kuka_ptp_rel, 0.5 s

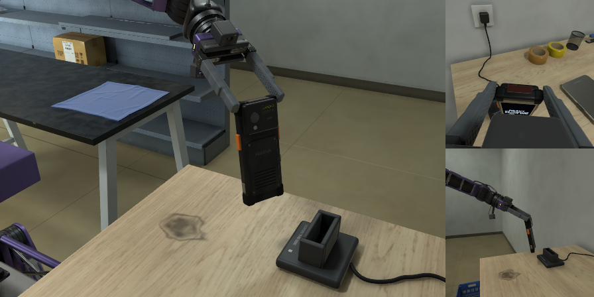R joints -52 30 -29 87 -59 45 96, 662 165 241, 77 -45 -45, -50 -87 0, 69. Torso joints 55. Camera 918 -372 468, -44 77 -46, 87 50 -1

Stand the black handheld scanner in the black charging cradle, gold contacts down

PTP_REL {A1 23.79, A2 0.86, A3 17.37, A4 -11.13, A5 19.53, A6 -13.36, A7 -38.24}
GRIP(58.9)
